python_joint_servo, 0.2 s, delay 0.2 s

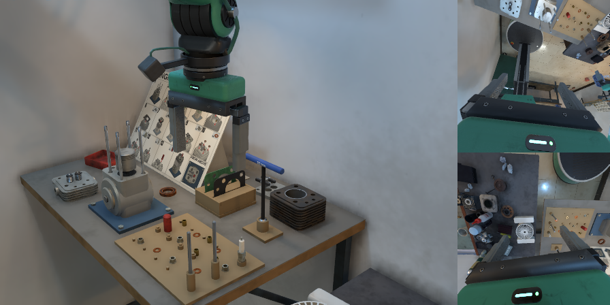R joints -12 121 -31 113 109 -40 9, 376 -583 330, 0 0 -100, 0 100 0, 110. L joints 112 -3 -119 50 -27 103 -135, 603 -61 559, -55 -7 -83, -1 -100 9, 110. Torso joints 820. Base. Camera -141 -1044 610, 72 58 -38, 63 -78 -1
right.servo_j([-0.215, 2.107, -0.543, 1.979, 1.906, -0.699, 0.156])
right.gripper.move(0.110)
left.servo_j([1.947, -0.058, -2.076, 0.879, -0.474, 1.797, -2.358])
left.gripper.move(0.110)
torso.move(0.820)
base.move(0.000, 0.000, 0.000)

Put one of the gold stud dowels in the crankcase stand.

right.servo_j([-0.230, 2.098, -0.524, 1.966, 1.907, -0.710, 0.154])
left.servo_j([1.936, -0.071, -2.079, 0.848, -0.476, 1.811, -2.368])
base.move(0.048, -0.013, 0.009)
